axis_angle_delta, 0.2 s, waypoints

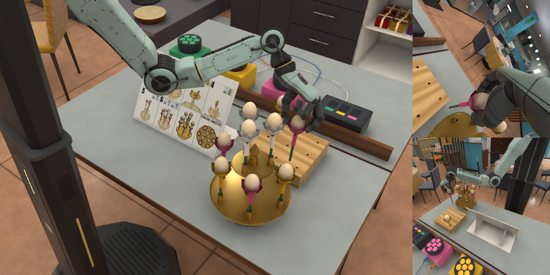R 498 -480 280, -28 -11 -95, 36 -93 0, 52, tips 19 20 148, 31 90 150, 8 91 150, -14 52 67. Base. Camera -371 -978 1060, 52 54 -66, 72 -69 0

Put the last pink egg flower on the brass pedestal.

position: -3.0 -0.7 -0.2; rotation: 0.00 0.12 -0.99 6.5; gripper: 3.7; thumb: 0.0 1.5 -0.2; index: -0.1 -0.8 -0.1; middle: 0.0 -0.8 -0.2; ring: 0.0 0.0 0.1
base: 0.0 0.0 0.0
